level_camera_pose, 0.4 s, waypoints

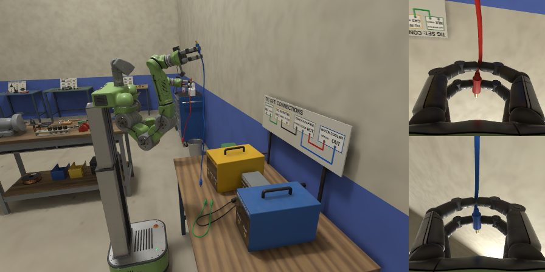R -16 -3 1131, 93 -21 -30, 30 -3 95, 0, tips 19 -9 131, 18 6 132, -18 12 130, -18 -14 130. L -105 235 1825, 92 16 36, -36 2 93, 0, tips 18 10 130, 18 -5 130, -18 -13 129, -18 13 129. Base. Camera 877, -1 35 94, 100 2 0
R496499533593479470530497595000t500500500i500500500m500500500r500500500 L474559706592516536464502593000t500500500i500500500m500500500r500500500 B500500500

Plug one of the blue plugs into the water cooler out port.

Rt500520484i500468471m500473478r500530478 Lt500480484i500528473m500527479r500472479
